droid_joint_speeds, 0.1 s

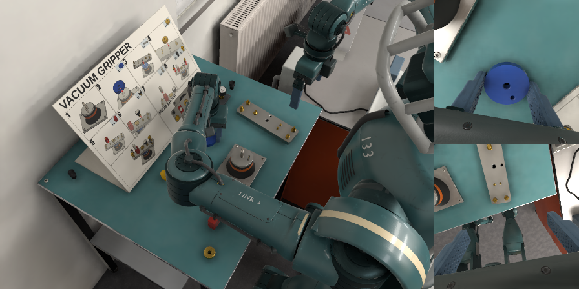R joints 116 50 -101 131 -72 86 -101, 319 -163 192, 0 0 -100, 0 -100 0, 110. L joints 84 8 -100 69 88 -78 2, 512 3 13, 0 1 -100, 87 50 0, 59. Torso joints 369. Base. Camera 121 498 892, 33 -46 -82, -81 -59 1

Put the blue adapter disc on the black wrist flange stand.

[0.00, 0.00, 0.00, 0.00, 0.00, 0.00, 0.00, 0.00, 0.00, 0.00, 0.00, 0.00, 0.00, 0.00, 0.00, 0.52, 0.000, 0.000, 0.000, 0.00]
